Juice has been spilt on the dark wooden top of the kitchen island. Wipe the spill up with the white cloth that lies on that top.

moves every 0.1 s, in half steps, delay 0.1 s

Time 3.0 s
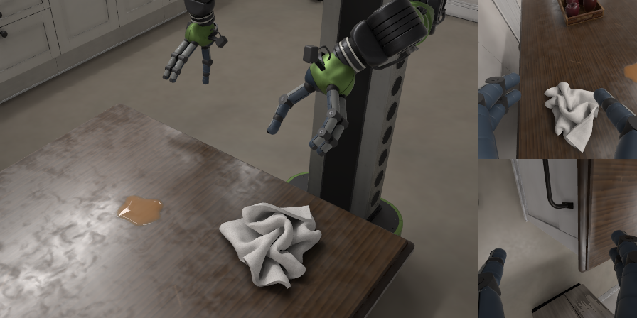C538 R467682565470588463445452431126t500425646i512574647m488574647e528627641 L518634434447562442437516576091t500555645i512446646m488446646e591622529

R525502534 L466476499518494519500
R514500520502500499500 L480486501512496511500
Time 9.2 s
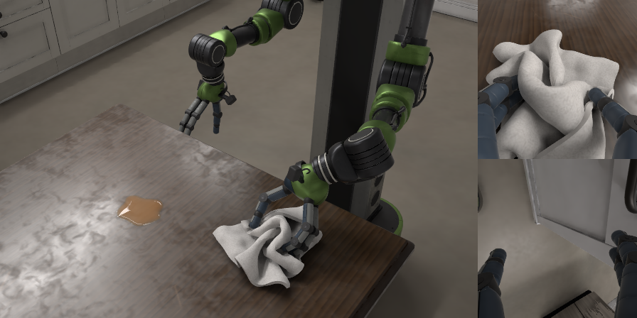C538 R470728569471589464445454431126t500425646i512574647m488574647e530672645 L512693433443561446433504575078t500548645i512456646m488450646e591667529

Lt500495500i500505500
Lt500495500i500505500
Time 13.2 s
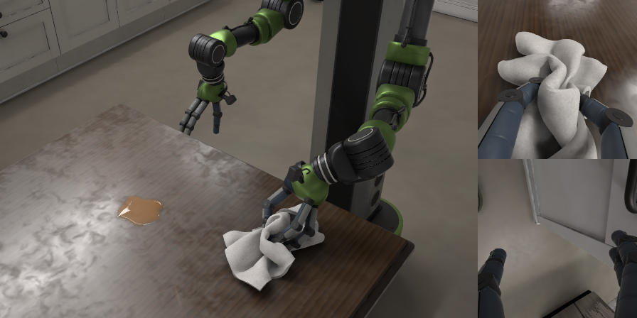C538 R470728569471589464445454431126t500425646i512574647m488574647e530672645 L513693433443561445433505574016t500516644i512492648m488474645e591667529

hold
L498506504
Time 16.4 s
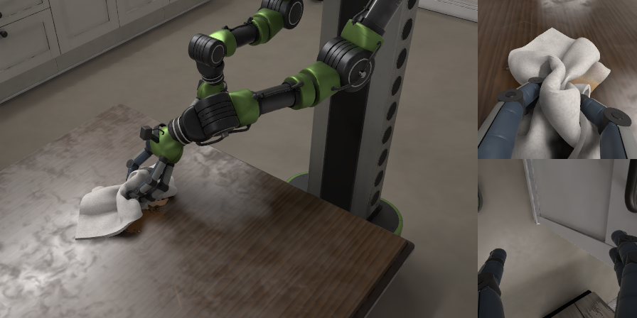C538 R470728569471589464445454431126t500425646i512574647m488574647e530672645 L444692465443561446433504575012t500515644i512492649m488479644e558655530

L587504470
L590506468
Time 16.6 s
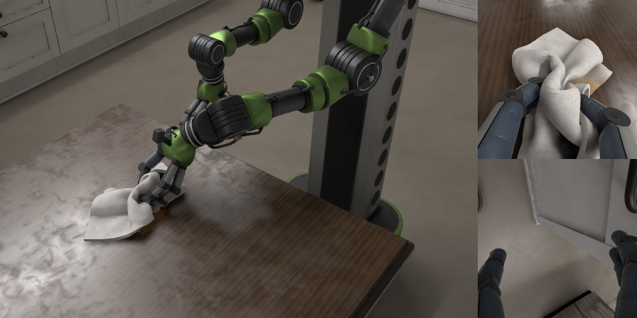C538 R470728569471589464445454431126t500425646i512574647m488574647e530672645 L450692462443561446433504574011t500515645i512492649m488480644e562658531

L599506463t500476488m500503499
L611506459
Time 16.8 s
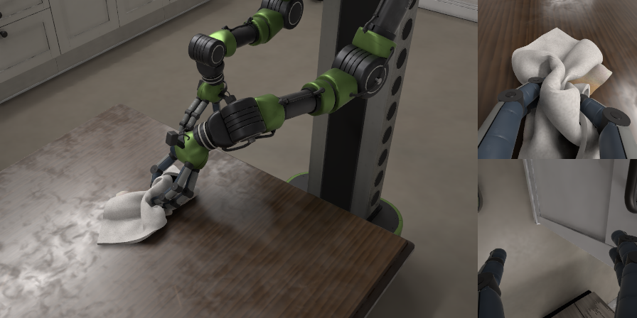C538 R470728569471589464445454431126t500425646i512574647m488574647e530672645 L457693460443561446433504575011t500515645i512492649m488480644e567661531

L624506450
L634506442
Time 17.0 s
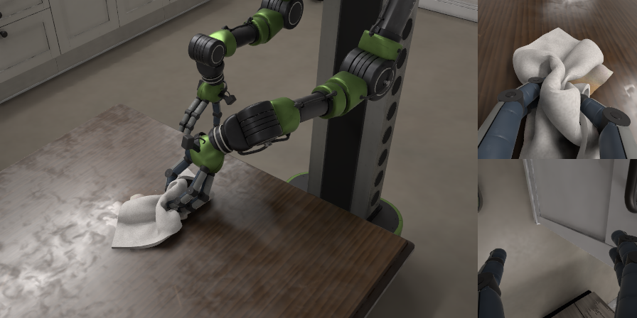C538 R470728569471589464445454431126t500425646i512574647m488574647e530672645 L465693457443561446433504575011t500515645i512492649m488481644e572663532

L638506439
L640506435
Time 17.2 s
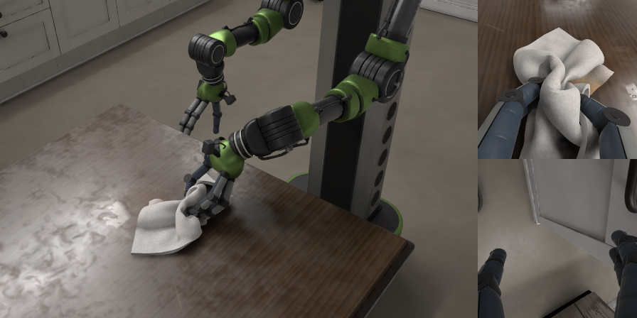C538 R470728569471589464445454431126t500425646i512574647m488574647e530672645 L479693451443561446434504575011t500515645i512492649m488481644e579666532

L640506435
L639506433
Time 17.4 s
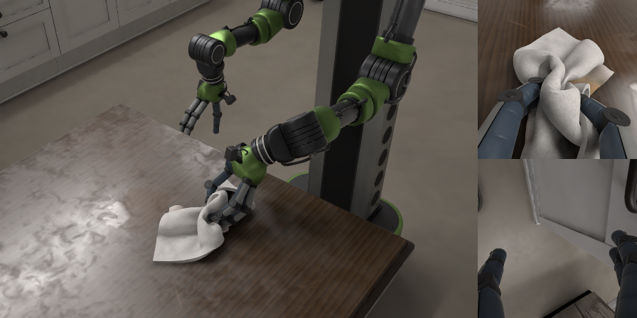C538 R470728569471589464445454431126t500425646i512574647m488574647e530672645 L487693447443561446434504575011t500515645i512492649m488481643e582666532

L633506432
L626506436
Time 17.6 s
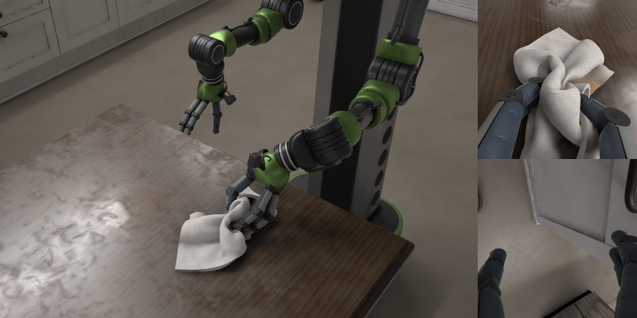C538 R470728569471589464445454431126t500425646i512574647m488574647e530672645 L497693442443561446434504575011t500515645i512492649m488481643e586667532

L605506445
L580506458
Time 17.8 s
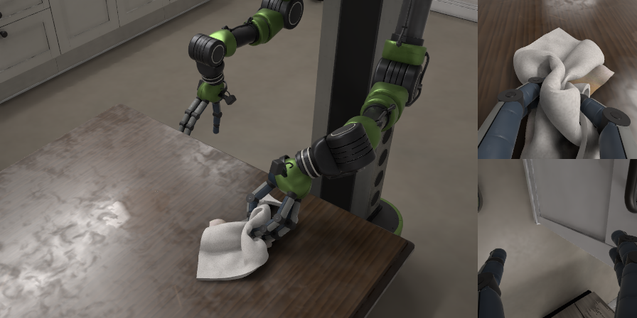C538 R470728569471589464445454431126t500425646i512574647m488574647e530672645 L509693435442561446434504575011t500515645i512492649m488481643e590667530

L549506475
hold
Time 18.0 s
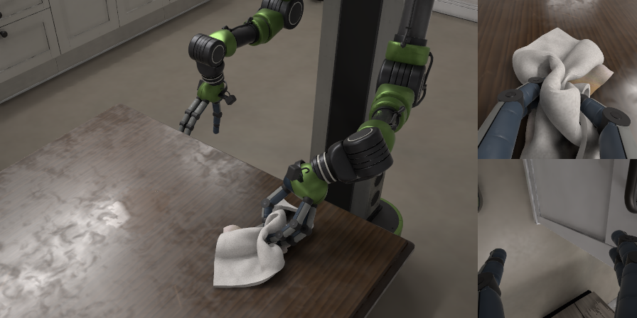C538 R470728569471589464445454431126t500425646i512574647m488574647e530672645 L513693433443561446434504575011t500515645i512492649m488481643e591667529

hold
hold
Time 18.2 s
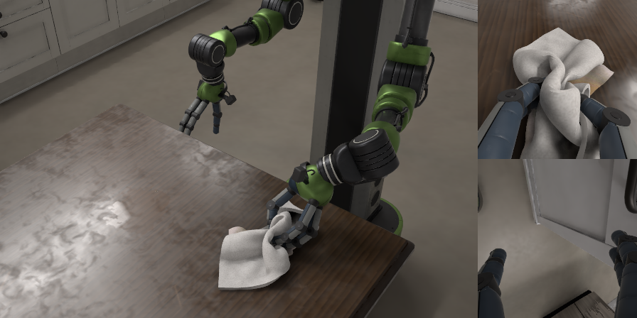C538 R470728569471589464445454431126t500425646i512574647m488574647e530672645 L515693432443561446434504575011t500515645i512492649m488481643e591667529

hold
hold
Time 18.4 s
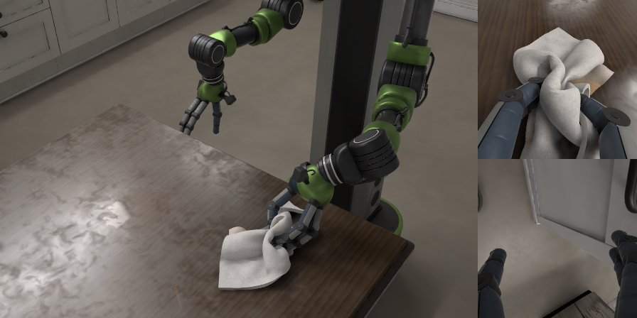C538 R470728569471589464445454431126t500425646i512574647m488574647e530672645 L515693432443561446434504575011t500515645i512492649m488481643e591667529

L489506509
L472506520
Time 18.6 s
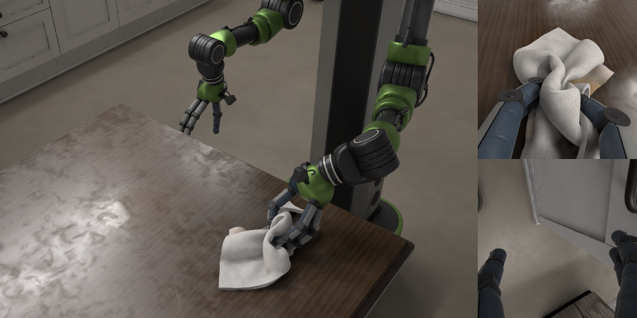C538 R470728569471589464445454431126t500425646i512574647m488574647e530672645 L515693432443561446433504574011t500515645i512491649m488481643e591667529

L439506539
L409506556
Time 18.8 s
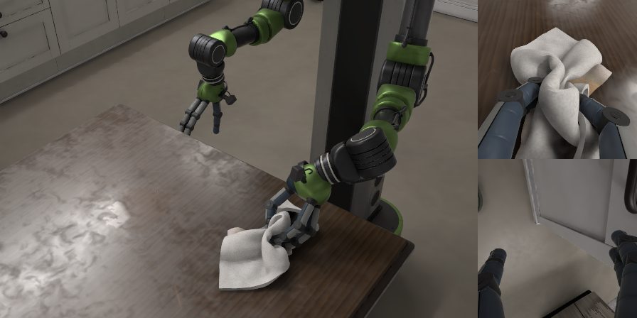C538 R471728569471589464445454430126t500425646i512574647m488574647e530672645 L512693434443561445433504574011t500514645i512491649m488479644e591667530

L385506571
R498500501 L373506578
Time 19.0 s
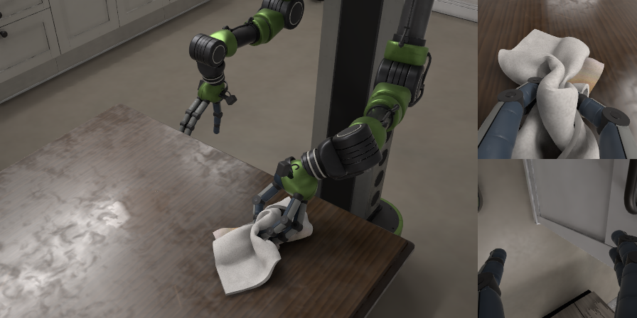C538 R470728569471589464445454430126t500425646i512574647m488574647e530672645 L503693439443562445433504574011t500514645i512491649m488479644e588667531

L368506582
L368506582
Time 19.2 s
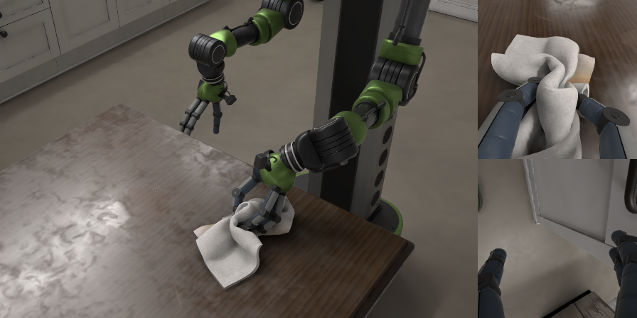C538 R470728569471589464445454431126t500425646i512574647m488574647e530672645 L495693444443562445433505574011t500514644i512491649m488479644e587667532

L369506583
L369506583
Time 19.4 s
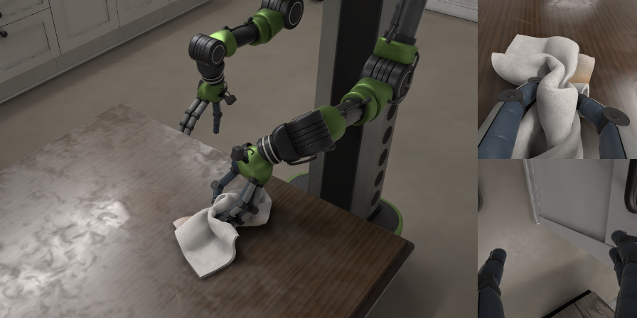C538 R470728569471589464445454431126t500425646i512574647m488574647e530672645 L485693450444562445433505574011t500514644i512491649m488479644e583667533

L369508583
L372506581
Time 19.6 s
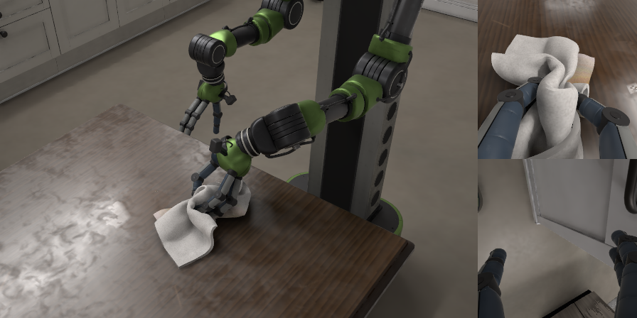C538 R470728569471589464445454431126t500425646i512574647m488574647e530672645 L474693456444562445433505574011t500514644i512491649m488479644e579666534

L383508578
L395508570
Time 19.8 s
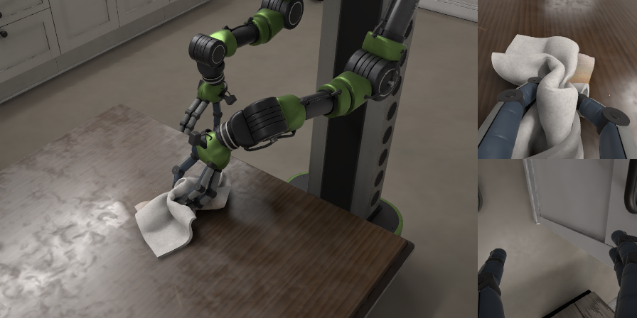C538 R470728569471589464445454431126t500425646i512574647m488574647e530672645 L464693462444561445433505574011t500514644i512491649m488479644e575665535

L408508562
L416508556
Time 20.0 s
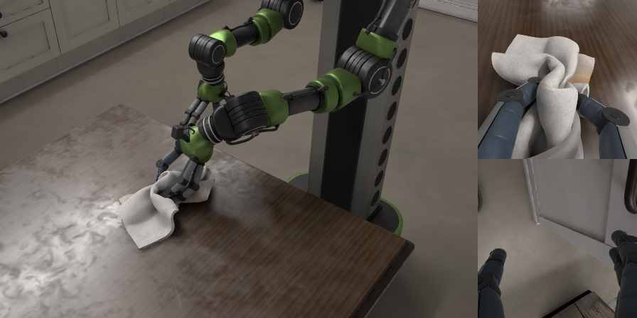C538 R470728569471589464445454431126t500425646i512574647m488574647e530672645 L454693468444561445433505574011t500514644i512491649m488479644e568662535

L422508553
L427508552
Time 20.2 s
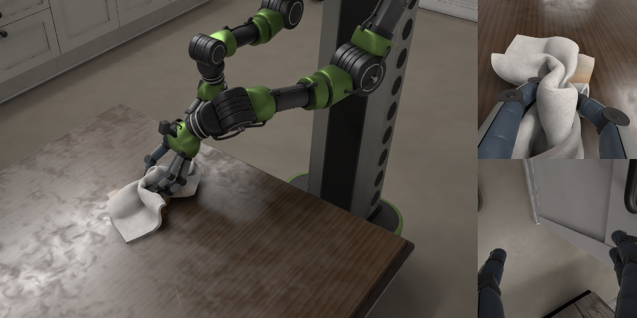C538 R470728569471589464445454431126t500425646i512574647m488574647e530672645 L449693471443561445433505574011t500514644i512491649m488479644e566662535

L437508556
L454508558
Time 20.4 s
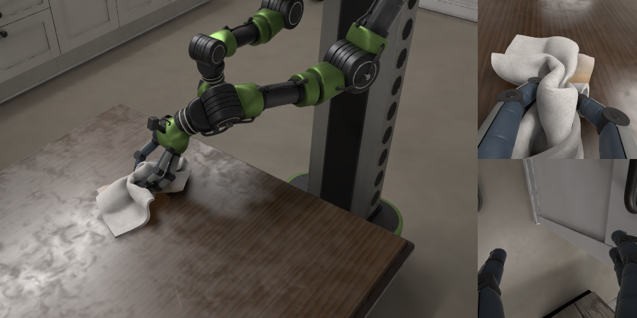C538 R470728569471589464445454431126t500425646i512574647m488574647e530672645 L443693475443561445433505574011t500514644i512491649m488479644e562660536

L493508542
R501500502 L531508519
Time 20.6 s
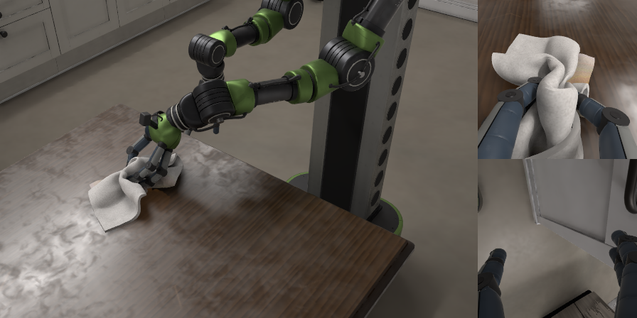C538 R470728569471589464445454431126t500425646i512574647m488574647e530672645 L440693479443561445433505574012t500514644i512491649m488479644e560659537

L562508491
L575508472
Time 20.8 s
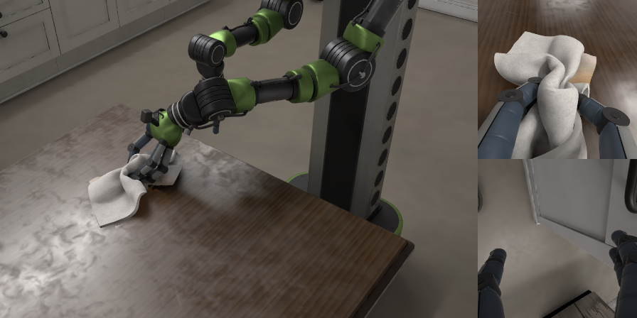C538 R470728569471589464445454431126t500425646i512574647m488574647e530672645 L443693480443561445433504574011t500514645i512491649m488481644e563661538

L581508460
L581508454t500476488
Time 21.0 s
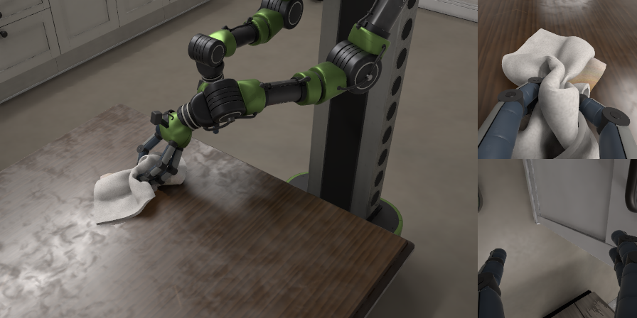C538 R470728569471589464445454431126t500425646i512574647m488574647e530672645 L447693478443561445433504575011t500514645i512491649m488481643e565662538

L588508449
R500498500 L594508444
